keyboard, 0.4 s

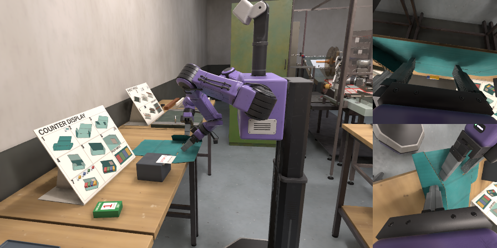R -9 450 1374, -12 82 -56, -16 -57 -81, 0. L -11 473 1270, -69 69 20, -28 0 -96, 94. Base. Camera 1374, -1 27 96, 100 3 0

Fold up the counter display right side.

R> d3 r7 w16 e1
